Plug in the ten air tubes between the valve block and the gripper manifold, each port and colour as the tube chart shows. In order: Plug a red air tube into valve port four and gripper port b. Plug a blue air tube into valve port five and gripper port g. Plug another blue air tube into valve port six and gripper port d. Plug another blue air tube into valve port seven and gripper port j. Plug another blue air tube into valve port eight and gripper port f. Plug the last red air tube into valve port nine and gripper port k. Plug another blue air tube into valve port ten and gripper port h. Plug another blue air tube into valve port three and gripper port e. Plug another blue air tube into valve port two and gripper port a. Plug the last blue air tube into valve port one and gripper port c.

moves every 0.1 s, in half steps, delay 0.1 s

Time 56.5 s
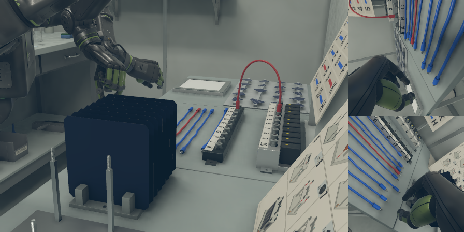C518 R459566494493597475596500471008t514530624i515563625m506543574r490540566l478539560e474481459 L484578578523559578404500528007t514469624i516437625m507457574r490460566l479461560e427515613

L498520498
L498544496
L500560496
L500562496500502500500
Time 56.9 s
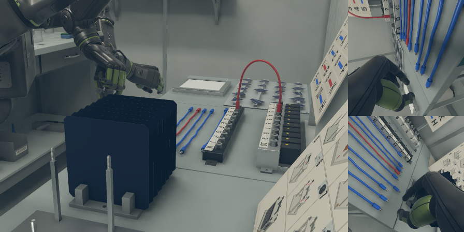C518 R459566494493597475596500471008t514530624i515563625m506543574r490540566l478539560e474481459 L484589578523559578404500528007t514469624i516437625m507457574r490460566l479461560e428521611

L498546496e510524492
L498528498
R498498498 L498514498
L498510498
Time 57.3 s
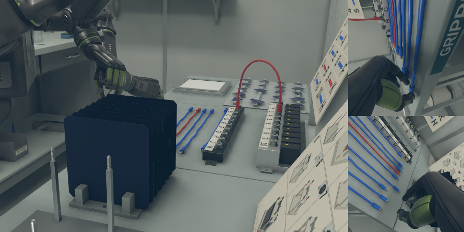C518 R459566494493597475596500471008t514530624i515563625m506543574r490540566l478539560e474481459 L484595578524559577404500529007t514469624i515438625m507457574r490460566l479461560e430525610

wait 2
Lt501501500
hold
Lt501495500i500503501
hold
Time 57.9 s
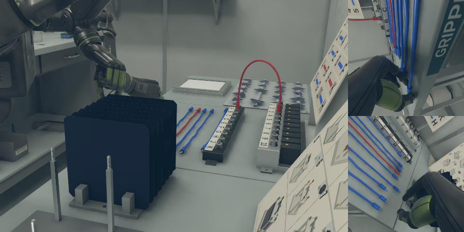C518 R459566494493597475596500471008t514530624i515563625m506543574r490540566l478539560e474481459 L484595577524559577404500529006t514469624i515439625m507457574r490460566l479461560e430525610

Li501504500
Lt500495500i501507500
Lt500495500
Lt500499500i500504499
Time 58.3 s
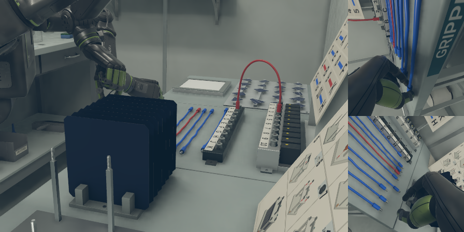C518 R459566494493597475596500471008t514530624i515563625m506543574r490540566l478539560e474481459 L484595577524559577404500529000t515464625i516442627m507457574r490460566l479461560e430525610

Lt501490496i502511495m500500499r500500498l500500499
Lt503482492i504519491m500500497r500500497l501500497
Lt503477490i505524489r500500497
Lt502479491m500500497r500500497l501499497
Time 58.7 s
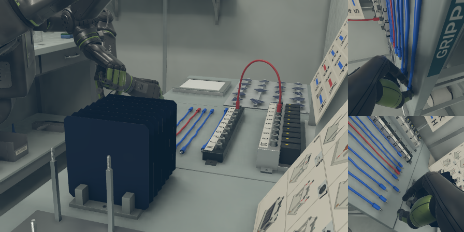C518 R459566494493597475596500471008t514530624i515563625m506543574r490540566l478539560e474481459 L484595577524559577404501529000t515462624i516442626m507457572r490460564l479461558e430525610

Lt502480492m500500497r500500497
Lm500500497r500500497l500500498
Lt503480492m500500497r500500497l500500498
hold
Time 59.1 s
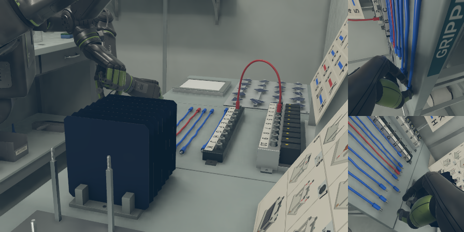C518 R459566494493597475596500471008t514530624i515563625m506543574r490540566l478539560e474481459 L484595577524559577404500529000t515462624i516442626m507456568r490460560l479460554e430525610

R502502500 L496494500m500500497r500499497l500499498
R506508500498500500500 L498484498
R510514502498498500500 L504460492496498502500t503483494i504521492m500500497l500499498
R514518503e504508504 L509436486490498504500t502490497i503514495m500500497r500499498e492458508
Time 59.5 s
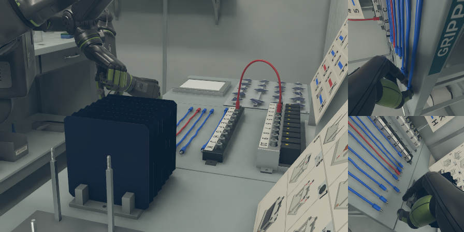C518 R460567494493596474596499472008t514530624i515563625m506543574r490540566l478539560e474482460 L484593577523559577404500529000t515462624i516442626m507456566r490459557l479460552e429523611

R516520503498496500500e504514506 L517412479484498505500t501492497i501512496m500499498l500499499e488442509
R516522503 L521398473478496505500i499511496r499499499l500499499e488438505
R516522503498496500500 L523390471476496507500t502489497i501512496m500499499r499498499e486438503
R518522503 L522390469476498507500t502490497i502510496e486442501
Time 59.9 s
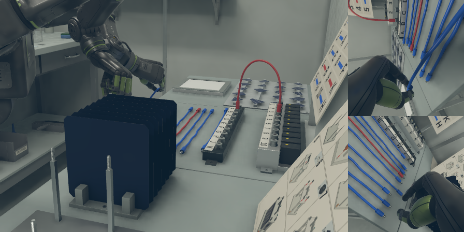C518 R464573496493596472597499474008t514530624i515563625m506543574r490540566l478539560e476485461 L489571572518571568404500526000t515464624i516443626m507455563r490458556l478458551e427510612

R518522503500496500500 L523394471476498507500r500499500e490448495
R516520503498496500500 L521400473478496507500
R510514504 L517422479484498505500
R506510502 L509450486490498502500
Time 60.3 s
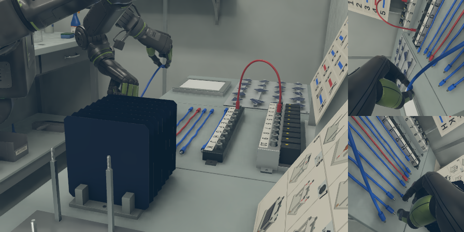C518 R468577497494595471597499476008t514530624i515563625m506543574r490540566l478539560e477488462 L493551566513582556403499525000t515464624i516443625m507455562r490457556l478458551e425500611

L504476492
L500490496498500500500
hold
hold
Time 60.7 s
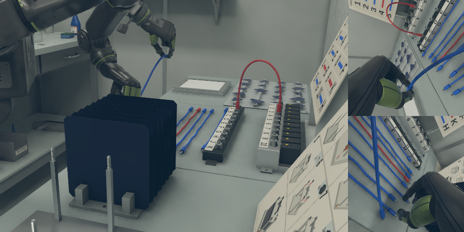C518 R468578497494596471597499476008t514530624i515563625m506543574r490540566l478539560e477489463 L494549565513583554403499524000t515464624i516443625m507455562r490457556l478458551e425499611

hold
hold
L500500498
hold
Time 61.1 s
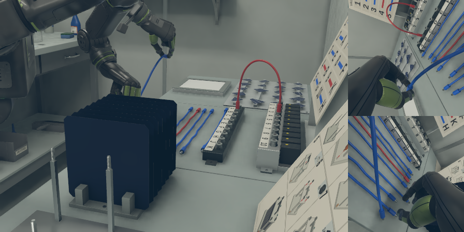C518 R468578497494596471597499476008t514530624i515563625m506543574r490540566l478539560e477489463 L494549565513583554403499524000t515464624i516443625m507455562r490457556l478458551e425499611

hold
hold
hold
hold
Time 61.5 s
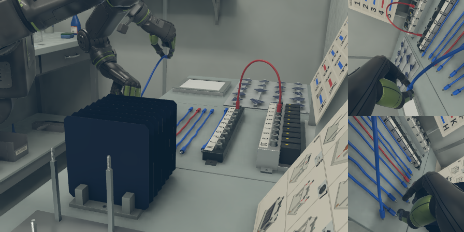C518 R468578497494596471597499476008t514530624i515563625m506543574r490540566l478539560e477489462 L494549565513583554403499524000t515464624i516443625m507455562r490457556l478458551e425499611

hold
hold
hold
hold
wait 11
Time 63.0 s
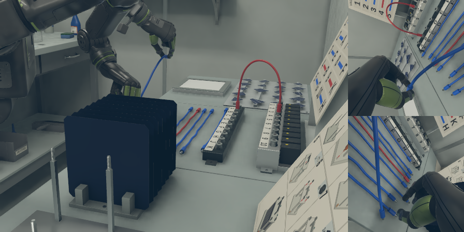C518 R468578497494596471597499476008t514530624i515563625m506543574r490540566l478539560e477489463 L494549565513583554403499524000t515464624i516443625m507455562r490457556l478458551e425499611

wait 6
Lt502489497i501510497
hold
hold
R494508500500508500500
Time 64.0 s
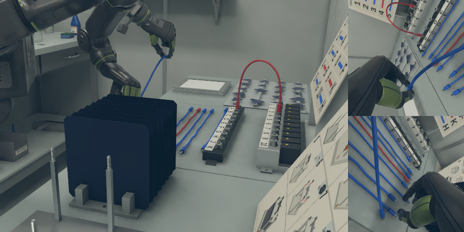C518 R468578497494596471597499476008t514530624i515563625m506543574r490540566l478539560e477489463 L494549565513583554403499524000t516463624i516442626m507455562r490457556l478458551e425499611

R490520502500520498500
R486532507502530498500
R482538509502534500500
R484538507502530500500
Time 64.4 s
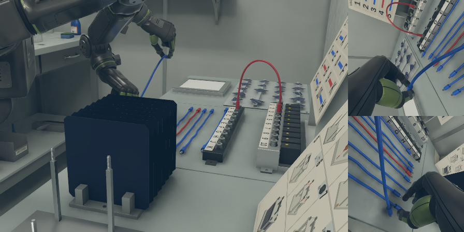C518 R465586499488596474589499455008t514530624i515563625m506543574r490540566l478539560e478495468 L494549565513583554403499524000t516463624i516442626m507455562r490457556l478458551e425499611

R488534503500524500500e507546518
R492526500500514500500e512544501
R496518498e510532496
Re504516498
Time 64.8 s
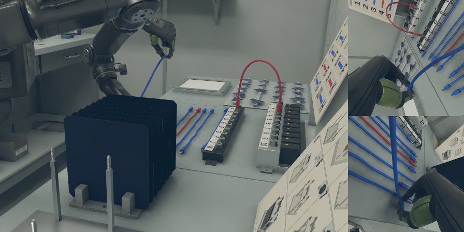C518 R464591499486596475585499448008t514530624i515563625m506543574r490540566l478539560e480504470 L494549565513583554403499524000t516463624i516442626m507455562r490457556l478458551e425500611

hold
hold
R500500500t500504500i500496500
hold
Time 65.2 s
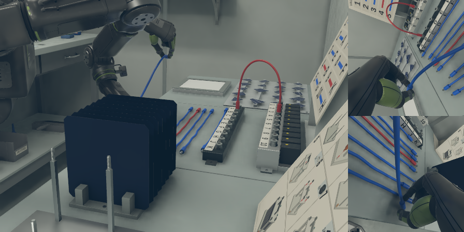C518 R464591500486596475585499448007t514531624i515562625m506543574r490540566l478539560e480504470 L494549565513583554403499524000t516463624i516442626m507455562r490457556l478458551e425499611

Ri500496500
Rt501503500i501495500
Rt501503500
Rt500501500i500498500
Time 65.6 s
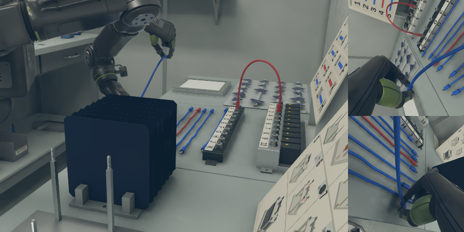C518 R464591500486596475585499448001t515534624i516558626m506543574r490540566l478539560e480505470 L494549565513583554403499524000t516463624i516442626m507455562r490457556l478458551e425499611

Rt501505499i501494498m500500499r500500499
Rt501511496i502488495m501500497r500500497l501501498
Rt502516494i503484493 Lt501490496
Rm500500497r500500497l501501497
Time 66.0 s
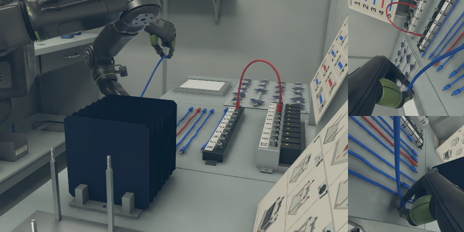C518 R464591500486596475585499448000t515535624i517556625m507543572r490540564l479540558e480505470 L494549565513583554403499524000t516463624i516442626m507455562r490457556l478458551e425499611

R498500498t501516494m500500497r500500497
Rm500500497l500500498
R500500498m500500497r500500497l500500498
hold
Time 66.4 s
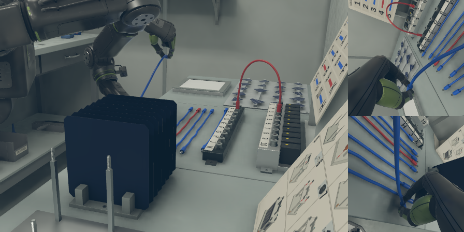C518 R464592500486596475585499448000t515536623i517556625m506543568r490540561l479540555e480505470 L494549565513583554403499524000t516463624i516442626m507455562r490457556l478458551e425499611

Rt502515495m500500497r500501497l500501498
hold
R498496498502500498500m500500497r500501498l500501498 L500498494498500500500
R498490496506498498500 L503500488492498500500
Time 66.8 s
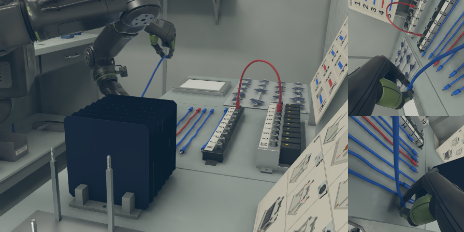C518 R464591500487596476585499448000t515536624i517556625m506543565r490541558l478541553e480505470 L494549565513584553403499524000t516463624i516442626m507455562r490457556l478458551e425500611

R500480496512496495500 L509502480484498503500
R502470494518496491500t503515495m500501498r500501499l500501499 L517504471476496503500t500490497i502511496
R509466490521494489500 L520506465470494503500
R525466485525494489500 L520508463466494504500
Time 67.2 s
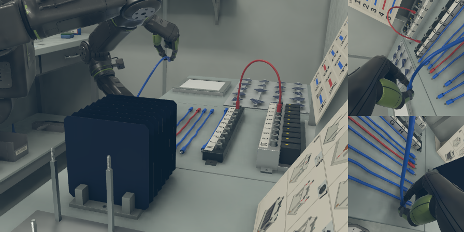C518 R465586499492599487587500451000t515535624i517556625m506544563r490542557l478542552e480499464 L497551559509592539402501521000t515464624i516442626m507455562r490457556l478458551e427502610

R537466480526494491500m500501500r499501499 L522508461464496504500e508516498
R547468478524494491500 L522508461464496504500
R553470475523494489500 L522510461466496504500
R553472475525494489500 L522510461466494504500
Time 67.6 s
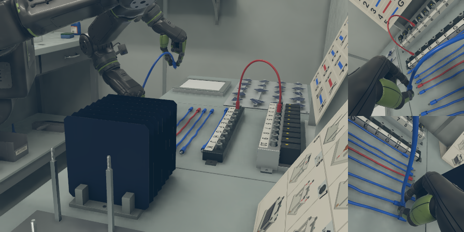C518 R477579495501600508590503456000t515535624i517556625m506545563r489543556l478542551e481494446 L503554549504599511401503517000t515464624i516443626m507455562r490457556l478458551e429506609

R553472475525492489500 L522510463464494504500
R555472475525492487500e489508394 L520510463464494504500
R553472475525494487500e487524391 L520510463466496504500
R555472475523494489500 L522512463464496504500
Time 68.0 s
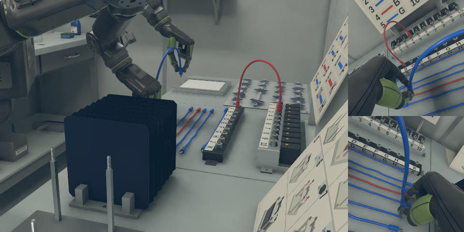C518 R488574491508597525592503461000t515535624i517556625m506545563r489543556l478542551e479495423 L507556541501599488401503512000t515464624i516443625m507455562r490457556l478458551e431512608

R555472475523494489500 L522512463464494504500
R555472475525494489500 L520512463464494504500
R553472477525494489500 L520512463466494502500
R553472477525494487500 L520514465466494504500
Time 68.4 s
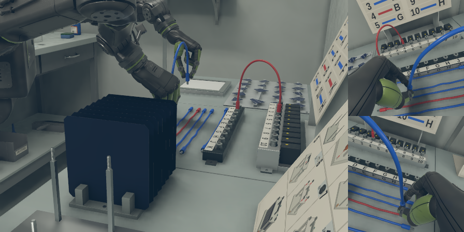C518 R501568487513590542594502466000t515535624i517556625m506545563r489543556l478542551e471500403 L512559532499593462400502507000t515464624i516443625m507455562r490457556l478458551e434520607

R553474477525494489500e459522434 L520514465466494504500
R551476477523494489500 L518512467466496504500
R543478484520494491500 L515510471472496501500e507526490
R529482489514496493500 L511508479480496501500
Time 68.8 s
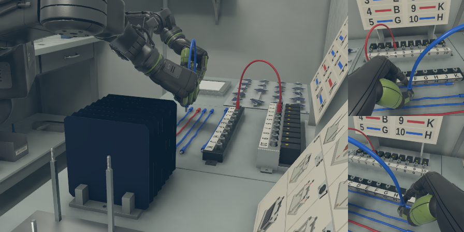C518 R513562483518579559596500471000t515535624i517556625m506545563r489543556l478542551e463505391 L517562523499580440400501503000t515464624i516443625m507455562r490457556l478458551e435527604

R516488493508498496500 L505504490488498501500
L500500498
Rt503516494i501485494
hold
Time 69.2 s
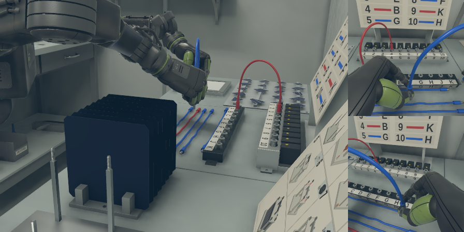C518 R515561482518577561596500472000t515535624i517556625m506545563r489543556l478542551e462506389 L518562522499578437400500503000t515464624i516443625m507455562r490457556l478458551e436529604

hold
hold
hold
R496498504 L496496502
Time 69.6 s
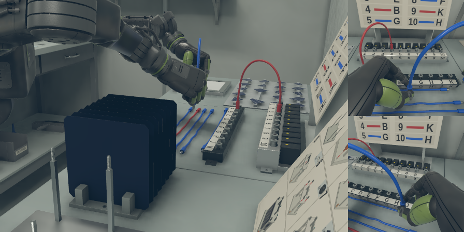C518 R514561482518577561596500471000t516536623i516556625m506545563r489543556l478542551e462506389 L518562522499578437400500503000t515464624i516443625m507455562r490457556l478458551e436529604

Lt502489497
hold
hold
R514496497500498498500 L500500496500494500500
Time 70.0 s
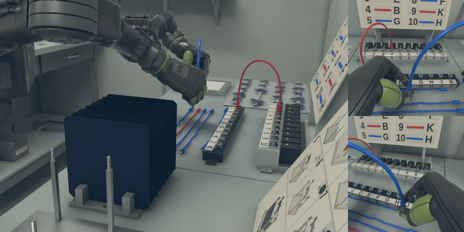C518 R515561483518577561596500472000t516536623i516556625m506545563r489543556l478542551e462506389 L518562522499578437400500502000t515463624i516442626m507455562r490457556l478458551e436529604

R534494490 L505502490500488500500
R561492481502494498500 L511504477502482500500
R583490476502492498500 L514504467502474502500
R595492475500492498500 L518504463500470502500t502488496i502511496
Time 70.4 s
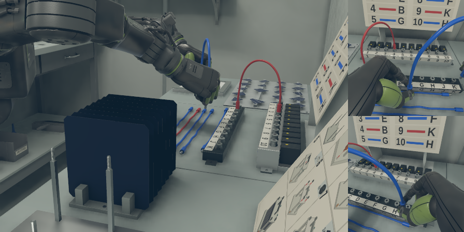C518 R527560479517577562597499475000t516536623i516556625m506545563r489543556l478542551e462506389 L520563517506578438401500489000t515463624i516442626m507455562r490457556l478458551e439529600

R597492483500492498500t501515495 L518506463500468500500t502490497i502510497
R591496512502492496500 L518508465502468500500i501510497
R582500540502490496500 L520508467502468500500t501489496i501512496
R575506562500490496500 L522510469502468500500t501490497i501511497e531508444
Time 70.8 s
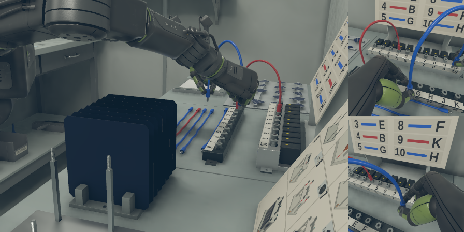C518 R549560482513576564599497483000t516536624i516556625m506545563r489543556l478542551e469505398 L527566509522579443407499463000t516463624i516442626m507455562r490457556l478458551e445531591

R574508574500492496500 L523514471500468500500t501489496i502512496e531506440
R572510579502492496500e553512598 L523518473500468500500t501490497i502511496
R572510579502492496500e547530598 L523520475502468500500
R568512575500492496500e541542598 L523520477502470500500t501489496i502512496
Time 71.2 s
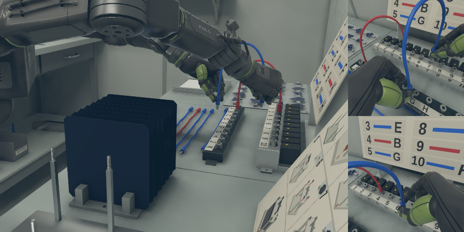C518 R564563497510575565599495489000t516536624i516556625m506545563r489543556l478542551e480507418 L532569504533580449417499445000t516463624i516442626m507455562r490457556l478458551e451533578

R561514569500494496500 L521520479502476500500
R547520552500496498500 L515524487502484500500t500490497i501510497
R530528535 L512528493500492500500i502511496
R513524519 L506522498500496500500
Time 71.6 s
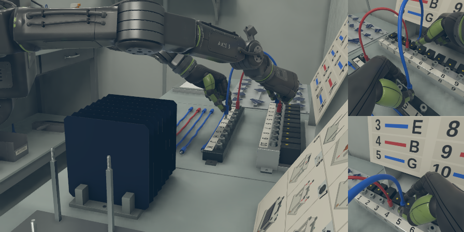C518 R575567508509576565600494493000t515536624i516556625m506545563r489543556l478542551e485518434 L537575500539580455425499434000t516463624i516442626m507455562r490457556l478458551e454536569

R502516510 L502512498
R498506504
L498500500
hold
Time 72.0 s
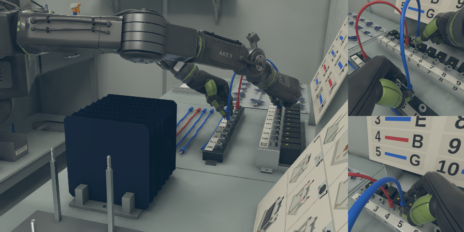C518 R576570509509575565600494493000t515536624i516556625m506545563r489543556l478542551e485520436 L537577500539580455425500434000t516464624i516443626m507455562r490457556l478458551e454537568

hold
hold
hold
R494494502
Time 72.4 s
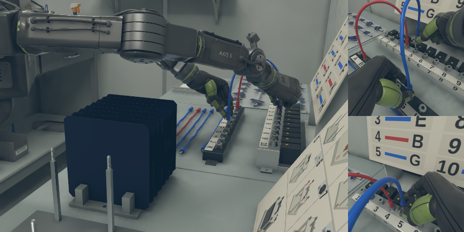C518 R576570509509575565600494493000t515536624i516556625m506545563r489543556l478542551e485520436 L537577500539580455425500434000t516464624i516443626m507455562r490457556l478458551e454537568

hold
hold
hold
hold
hold
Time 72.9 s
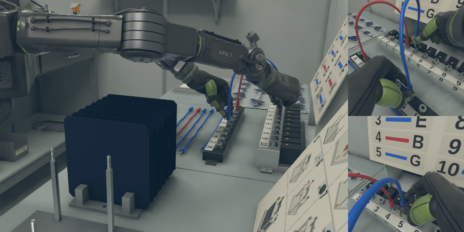C518 R576570509509575565600494493000t515536624i516556625m506545563r489543556l478542551e485520436 L537577500539580455425500434000t516464624i516443626m507455562r490457556l478458551e454537568

hold
hold
hold
hold
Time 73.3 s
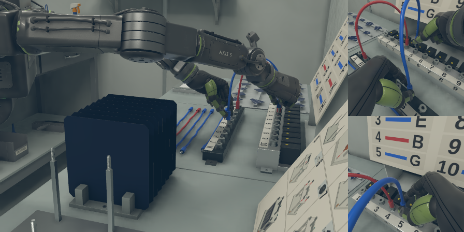C518 R576570509509575565600494493000t515536624i516556625m506545563r489543556l478542551e485520436 L537577500539580455425500434000t516464624i516443626m507455562r490457556l478458551e454537568

hold
hold
hold
hold
hold
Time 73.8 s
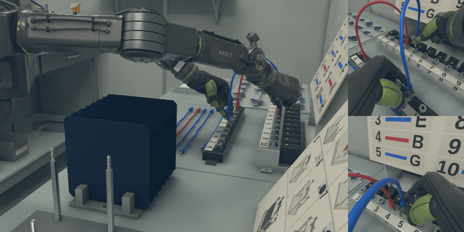C518 R576570509509575565600494493000t515536624i516556625m506545563r489543556l478542551e485520436 L537577500539580455425500434000t516464624i516443626m507455562r490457556l478458551e454537568

hold
Rt501516494
hold
hold
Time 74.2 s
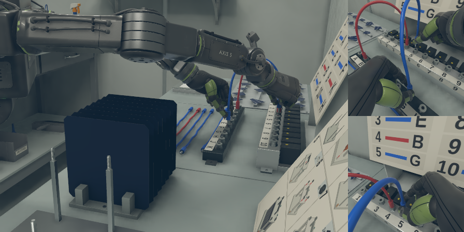C518 R576570509509575565600494493000t514536623i516556625m506545563r489543556l478542551e485520436 L537577500539580455425500434000t516464624i516443626m507455562r490457556l478458551e454537568

hold
hold
hold
hold
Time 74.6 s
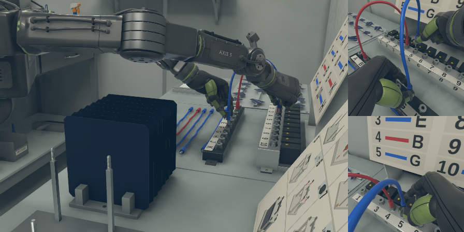C518 R576570509509575565600494493000t514536623i516556625m506545563r489543556l478542551e485520436 L537577500539580455425500434000t516464624i516443626m507455562r490457556l478458551e454537568

hold
hold
hold
hold
hold
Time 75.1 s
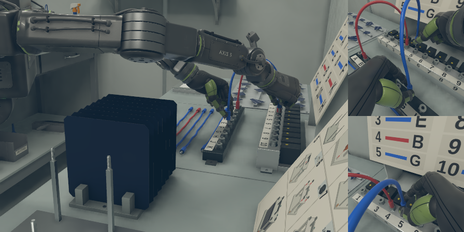C518 R576570509509575565600494493000t514536623i516556625m506545563r489543556l478542551e485520436 L537577500539580455425500434000t516464624i516443626m507455562r490457556l478458551e454537568

hold
hold
Rt504515495
hold
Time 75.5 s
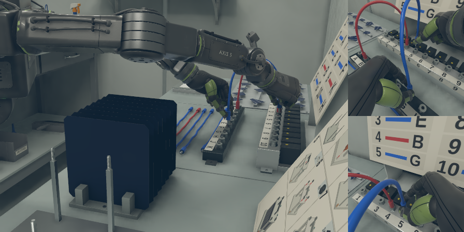C518 R576570509509575565600494493000t514536623i516556625m506545563r489543556l478542551e485520436 L537577500539580455425500434000t516464624i516443626m507455562r490457556l478458551e454537568

Lt499489496
hold
hold
hold
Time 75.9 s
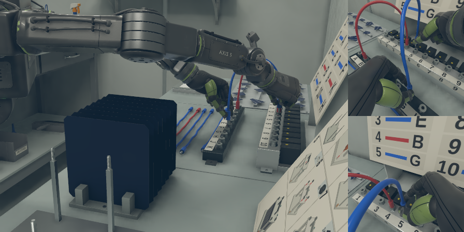C518 R576570509509575565600494493000t514536624i516556625m506545563r489543556l478542551e485520436 L537577500539580455425500434000t515463624i516442626m507455562r490457556l478458551e454537568

hold
hold
hold
hold
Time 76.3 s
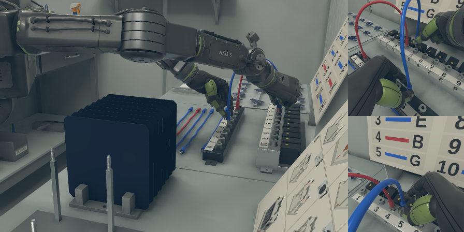C518 R576570509509575565600494493000t514536624i516556625m506545563r489543556l478542551e485520436 L537577500539580455425500434000t515463624i516442626m507455562r490457556l478458551e454537568

hold
hold
R496502500 L496502500504500502500
R494506500498500500500 L494506498510500504500
R494510500 L496510498
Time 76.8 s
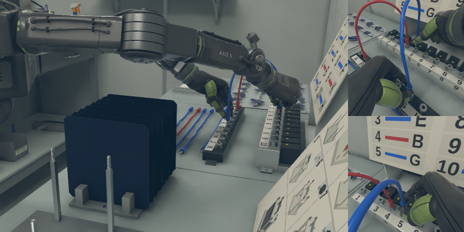C518 R576571509509576565600494493000t515536624i516556625m506545563r489543556l478542551e485520436 L537578500538582458425501434000t515463624i516442626m507455562r490457556l478458551e454537566

R496510502 L496510500504500500500
R496510502 L496510502
R494506502 L498506500
hold
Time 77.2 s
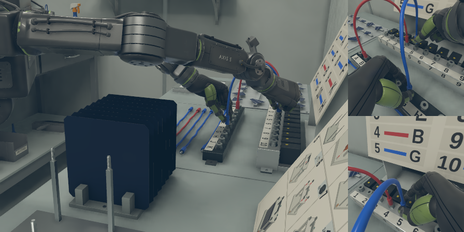C518 R576573509509576565600494493000t515536624i516556625m506545563r489543556l478542551e485522437 L537581500538583459425502434000t515463624i516442626m507455562r490457556l478458551e454538565

L498502500
R496500502
L498500502t501488496
Lt502486495i502514495
